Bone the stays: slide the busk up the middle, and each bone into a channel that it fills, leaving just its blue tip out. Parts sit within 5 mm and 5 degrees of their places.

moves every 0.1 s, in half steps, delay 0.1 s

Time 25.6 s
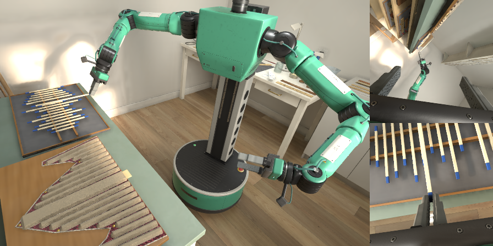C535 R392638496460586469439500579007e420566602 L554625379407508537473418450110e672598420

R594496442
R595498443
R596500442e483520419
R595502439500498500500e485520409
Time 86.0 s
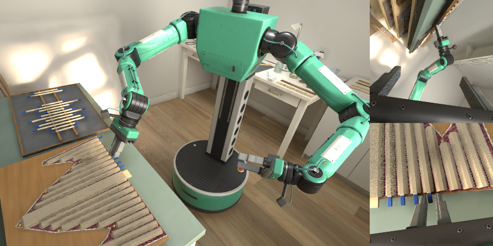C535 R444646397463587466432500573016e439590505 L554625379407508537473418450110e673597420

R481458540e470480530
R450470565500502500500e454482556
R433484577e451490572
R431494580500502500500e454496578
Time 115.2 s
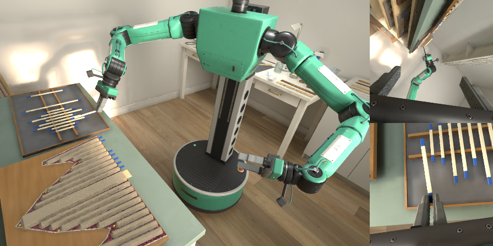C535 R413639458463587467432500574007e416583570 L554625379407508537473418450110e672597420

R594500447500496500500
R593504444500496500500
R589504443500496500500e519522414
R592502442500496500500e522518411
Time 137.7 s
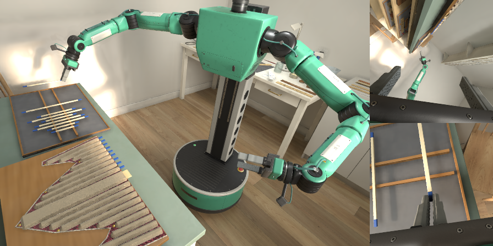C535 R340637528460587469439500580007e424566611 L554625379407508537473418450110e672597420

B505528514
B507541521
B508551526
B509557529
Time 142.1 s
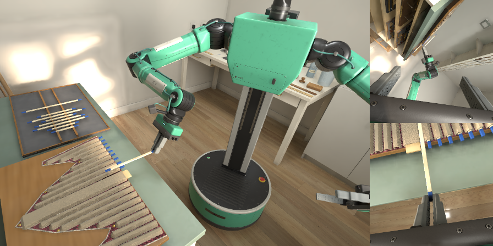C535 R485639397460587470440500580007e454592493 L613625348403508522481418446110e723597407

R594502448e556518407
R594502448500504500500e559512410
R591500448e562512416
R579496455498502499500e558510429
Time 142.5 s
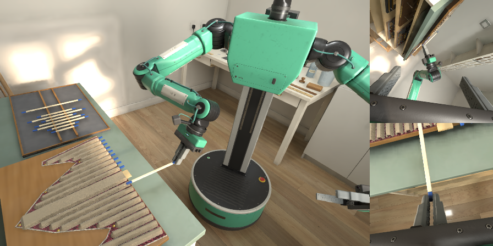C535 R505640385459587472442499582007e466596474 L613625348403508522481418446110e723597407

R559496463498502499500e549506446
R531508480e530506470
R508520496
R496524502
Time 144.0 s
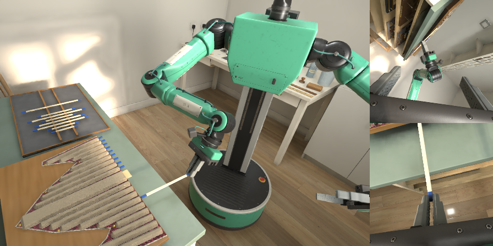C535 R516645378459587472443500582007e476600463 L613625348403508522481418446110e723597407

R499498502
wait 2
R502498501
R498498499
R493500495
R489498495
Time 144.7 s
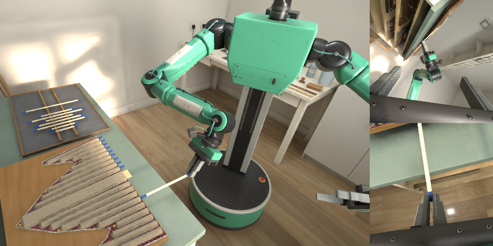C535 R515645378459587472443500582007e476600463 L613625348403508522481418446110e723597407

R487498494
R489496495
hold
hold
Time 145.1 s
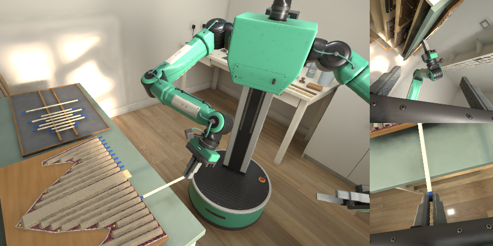C535 R513645376459587472443500582007e476599463 L613625348403508522481418446110e723597407

R499498502499500502500
hold
hold
R477496487
R454496471
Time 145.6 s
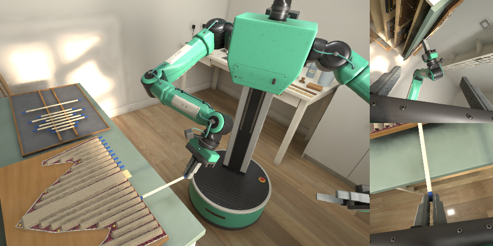C535 R513645375459587472443500582007e476599463 L613625348403508522481418446110e723597407

R434498458e495482494
R423502453e496480492
R419502452e498484492
R420500455e501484488
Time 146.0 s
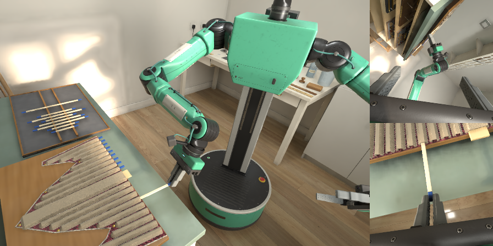C535 R498646365459587472443499582007e475596462 L613625348403508522481418446110e723597407

R421498453
R425496454
R443496466
R467496480
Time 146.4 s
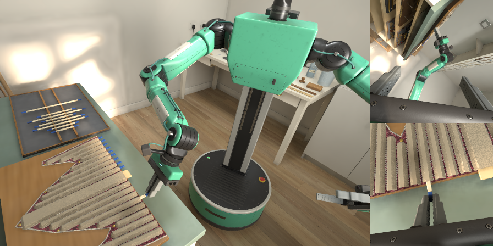C535 R482646355459587472443500582007e475593460 L613625348403508522481418446110e724597407

R486498495
hold
hold
hold
R493498500499502502514
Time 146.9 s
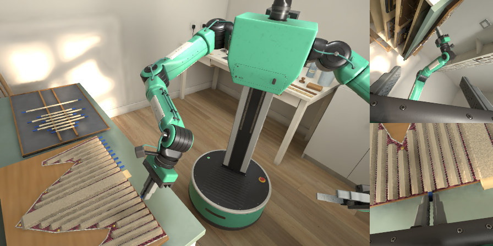C535 R480645353459587472443500582007e476592459 L614625348403508522481418446110e724597407

R493498500499502502509
hold
hold
hold
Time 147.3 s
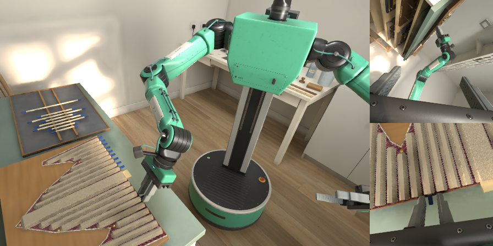C535 R478646353459587472444500583021e476592458 L613625347403508522481418446110e723597407

hold
R501500503500500500505
hold
R504488505
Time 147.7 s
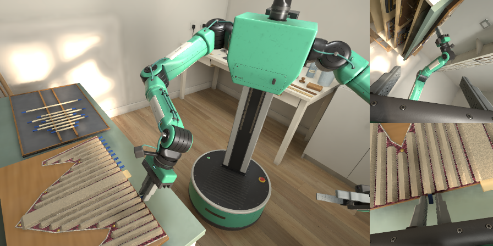C535 R479645353458586472444500583016e476592458 L613625348403508522481418446110e723597407

R510466510
R498458528
R471466557e453486543
R447480578
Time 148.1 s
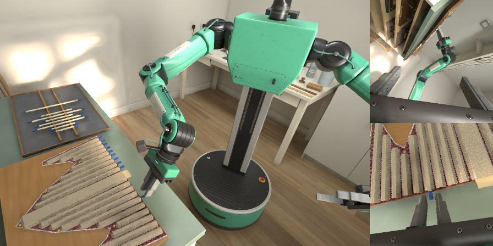C535 R480640355458586472444500583016e474591460 L613625348403508522481418446110e723597407

R437488585
R436496587501498498500
R433500587e449494586
R435502589e455492588
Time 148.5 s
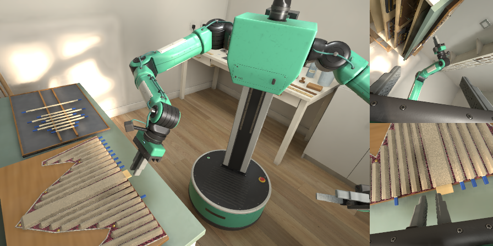C535 R467638373459587472443500582016e461590477 L613625348403508522481418446110e724597407

R437502592e458490593
R440502592e464488592
R438500591500498500500e468486592
R435502591e473480593
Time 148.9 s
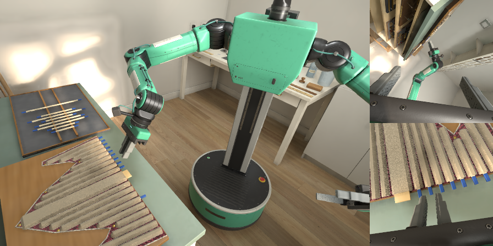C535 R454638392459587471443500582016e451587498 L613625348403508522481418446110e723597407

R431502594
R430500592
R430498592
R432496589
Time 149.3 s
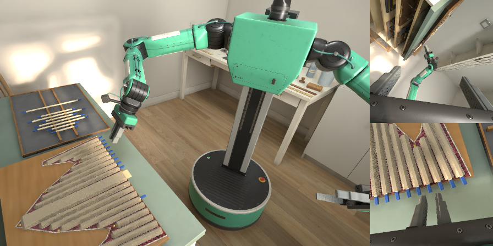C535 R439639412459587471442500581016e446582520 L613625348403508522481418446110e723597407

R435496591
R436494594500498500500
R436494594
R435496591
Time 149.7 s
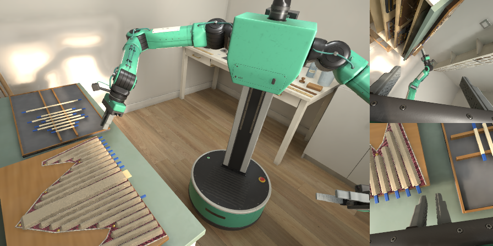C535 R424638431459587471441500581016e446576540 L613625348403508522481418446110e723597407

R436502583
R436502583
R437500588500498500500
R437496592
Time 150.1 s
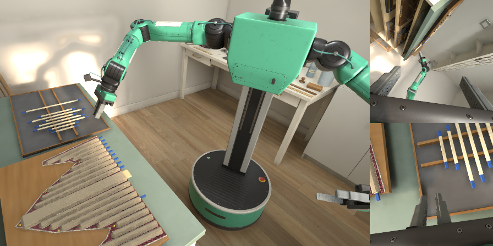C535 R410638450460587471441500581016e448568555 L613625348403508522481418446110e723598407

R434492593
R435494591
R435496589
R435500589
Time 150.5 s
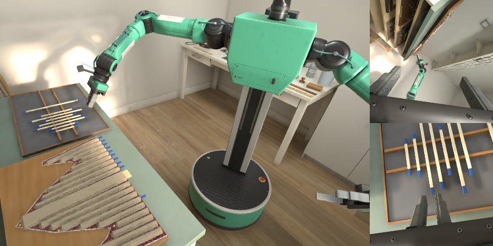C535 R396638470460587470440500580016e452559567 L613625348403508522481418446110e723598407

R435504589500498500500
R435510589
R438518591
R446524582
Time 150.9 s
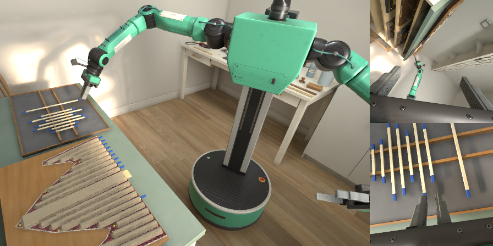C535 R381639489460587470440500580016e455553573 L613625348403508522481418446110e723598407

R455526569
R472518544
R489506519
R499500504502500501500
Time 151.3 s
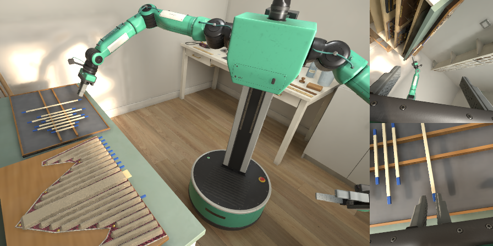C535 R371644504460587469440500580016e456553574 L613625348403508522481418446110e723598407

hold
hold
R504512501
R506526502
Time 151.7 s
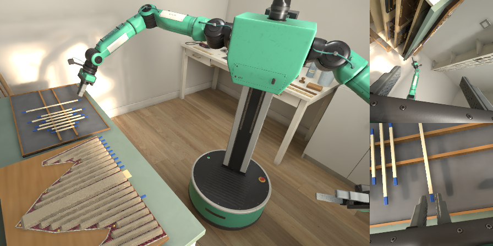C535 R371645504460587470439500580016e456553573 L613625348403508522481418446110e723598406

R503532502
R502528501
R502518501
R503506502
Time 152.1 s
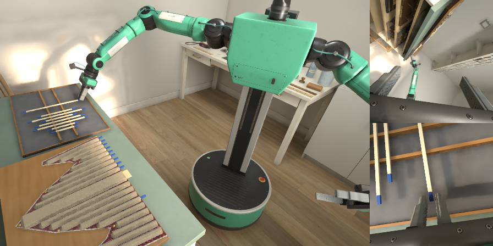C535 R371651504460587470439500580016e455555572 L613625348403508522481418446110e723598407

hold
hold
hold
R500498500500500500484
hold
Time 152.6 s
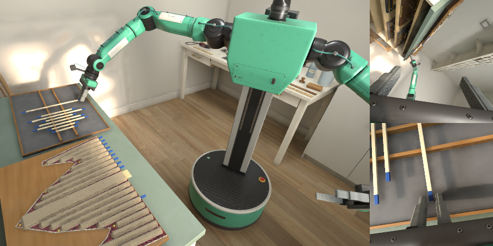C535 R371652504460587470440500580016e454556571 L613625348403508522481418446110e723598407

hold
hold
R502488501
R502474501
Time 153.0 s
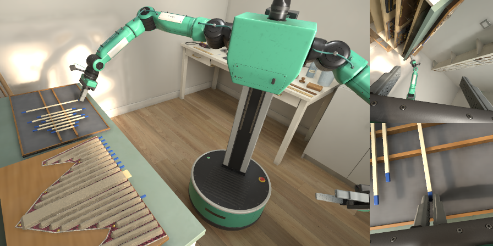C535 R371652504460587470440500580007e454556571 L613625348403508522481418446110e723598407

R512452493e509488518
R530430481e517480528
R553434468
R575460454
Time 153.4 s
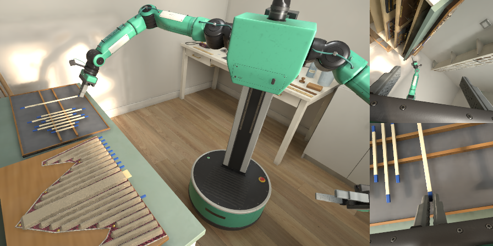C535 R374643502460587470440500580007e457553575 L613625348403508522481418446110e723598407

R586484445
R590494443
R590494443
R593496445
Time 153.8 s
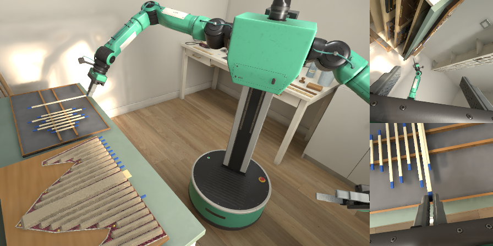C535 R391638491460587470440499580007e459549578 L613625348403508522481418446110e723598406

R592498447
R591498441
R589498440
R588500442
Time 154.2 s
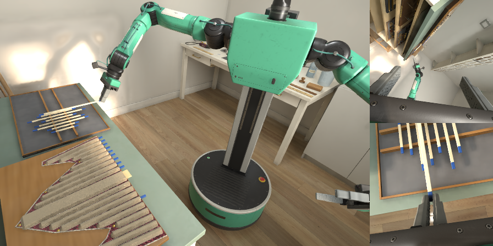C535 R411637478460587470440499580007e457551576 L613625348403508522481418446110e723598406

R589502440
R589500440
R592500439
R591502441
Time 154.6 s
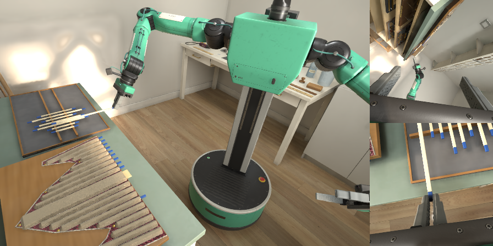C535 R430638465460587470440499580007e453558569 L613625348403508522481418446110e723598406

R589502444
R589502444e478546429
R593500442
R593498442500498500500
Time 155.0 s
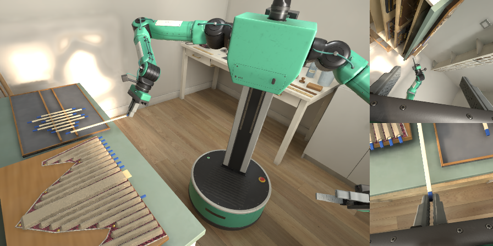C535 R450639452460587470440499580007e448568556 L613625348403508522481418446110e723597407

R593500445
R589500444
R588502442
R590502443e508552389
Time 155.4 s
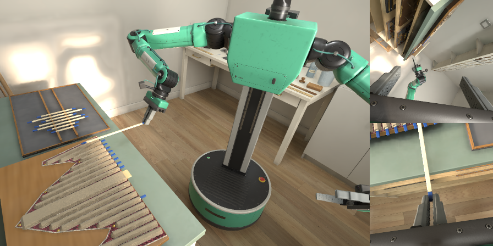C535 R470639440460587470439499579007e446580537 L613625348403508522481418446110e723597407

R593500442e515548386
R591498441e523546385
R590498443e531544388
R590498443e539542389
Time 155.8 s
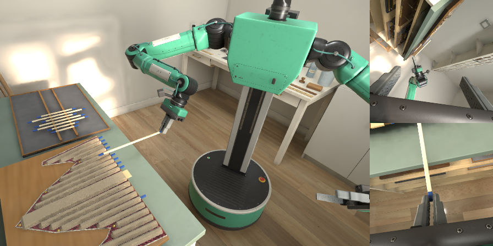C535 R489639426460587470439499579007e449591512 L613625348403508522481418446110e723597407

R593500445e547538392
R595504446e555536395
R584504451e553528408
R568502457e548522426
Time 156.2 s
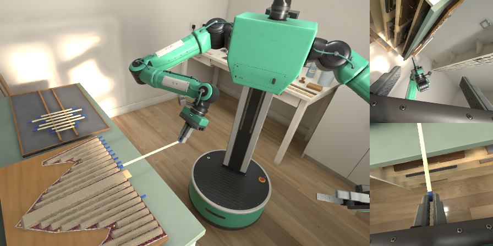C535 R510639414460587470439499579007e459600489 L613625348403508522481418446110e723597407

R542506471e533514455
R515518486e516510484
R499526494e503508502
R496524499
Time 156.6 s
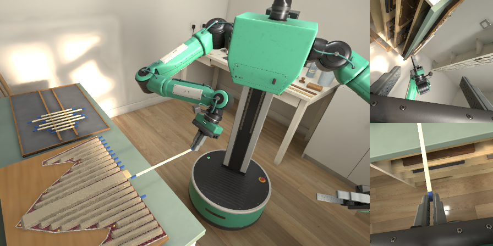C535 R520641407460587470439499579007e467603478 L613625347403508522481418446110e723597407

R496514499
hold
hold
R499498504
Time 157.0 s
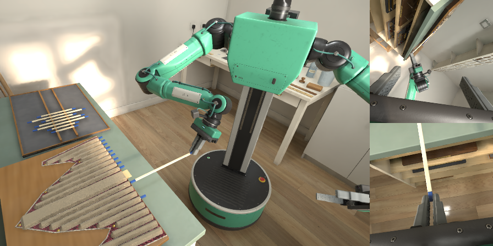C535 R519645406460587470439499579007e467604479 L613625348403508522481418446110e723597407

hold
hold
R498500503
R495500504
R493498500
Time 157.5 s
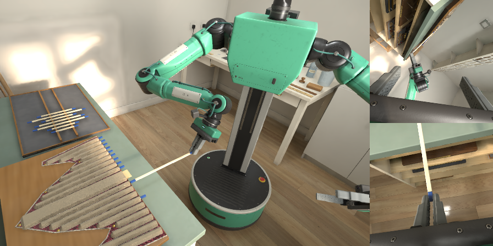C535 R519646406460587470439499579007e467604479 L613625348403508522481418446110e723597407

R489496498
R486496495
R487498494
R492498497
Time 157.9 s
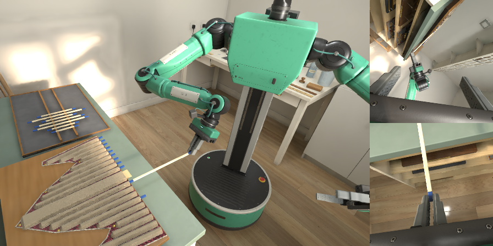C535 R517645405460587470439499579007e466604480 L613625348403508522481418446110e723597407

hold
hold
R479498488
R459500472
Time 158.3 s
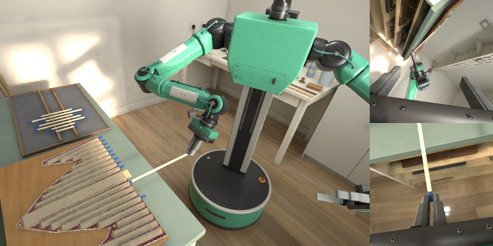C535 R516645405460587470439499579007e466603480 L613625348403508522481418446110e723597407

R443500456
R434502448e488480499
R429502444e488476497
R423502445
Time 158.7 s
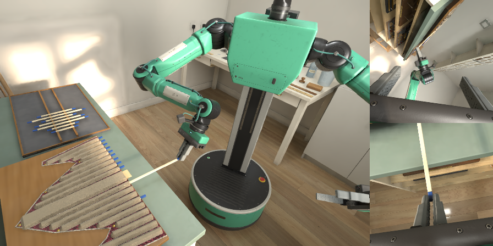C535 R505646395460587471439499579007e464600480 L613625348403508522481418446110e723597407

R423498445
R422496444
R423496443
R425494444e502482482
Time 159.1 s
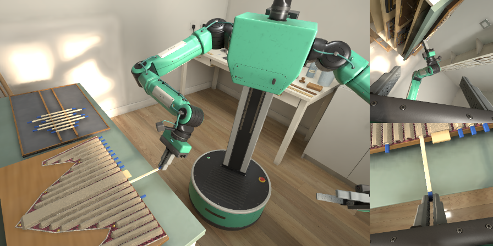C535 R488646383460587471439499579007e463597479 L613625348403508522481418446110e723597407

R427498448e505482479
R432498451e509486477
R452500465
R471500482
